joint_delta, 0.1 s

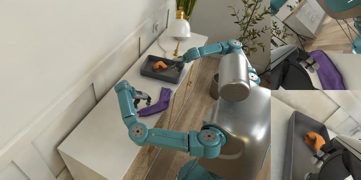R joints 109 57 -89 120 -121 87 -99, 547 -260 108, 0 1 -100, 95 -30 0, 23, tips 15 28 124, 21 66 126, 4 66 125. L joints 92 29 -68 70 114 -93 -76, 543 128 78, -2 -4 -100, 48 88 -5, 54, tips 15 -12 124, 21 -81 125, 4 -81 125. Torso joints 193. Base. Camera 55 787 1063, 44 -54 -72, -77 -63 0

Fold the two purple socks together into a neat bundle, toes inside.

R500499500500500500500501t500500501i500500500m500500500 L489500498500493508493501t500500500i500500500m500500500
